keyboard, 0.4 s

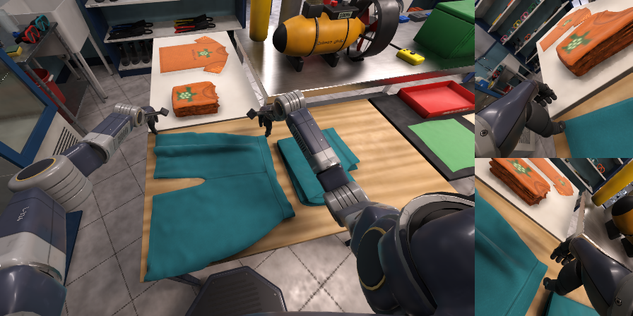R 106 562 549, 1 100 0, -22 0 98, 43, tips 15 18 124, 21 76 126, 4 76 125, -13 76 122, -28 78 110. L -360 602 607, -3 99 14, 22 14 -97, 49, tips 16 -15 125, 21 -80 125, 4 -79 126, -13 -78 122, -28 -81 110. Base. Camera 1441, 0 81 59, 100 0 0

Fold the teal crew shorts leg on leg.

R> f18 w1 z4 L> d15 r5 s24 k3 e1 x2 thumb 0 -1 0 index 0 1 0 middle 0 1 0 little 0 1 -1
